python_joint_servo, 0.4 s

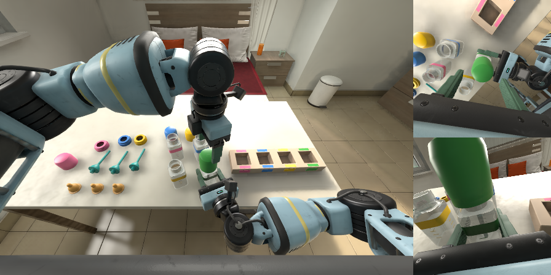R joints 76 28 -101 122 -39 -78 -88, 449 0 54, 91 37 -17, 37 -93 0, 51. L joints 121 13 -82 100 95 -98 22, 438 -5 202, -1 0 -100, -91 -41 0, 76. Torso joints 391. Base. Head 0 49. Camera 198 0 511, 66 0 -75, 0 -100 0
right.servo_j([1.321, 0.484, -1.757, 2.133, -0.675, -1.353, -1.545])
right.gripper.move(0.051)
left.servo_j([2.118, 0.224, -1.431, 1.745, 1.658, -1.712, 0.382])
left.gripper.move(0.076)
torso.move(0.391)
base.move(0.000, 0.000, 0.000)
head.move(0.001, 0.848)

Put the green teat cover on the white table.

right.servo_j([1.321, 0.484, -1.757, 2.133, -0.676, -1.353, -1.544])
right.gripper.move(0.040)
left.servo_j([2.031, 0.232, -1.491, 1.773, 1.561, -1.649, 0.389])
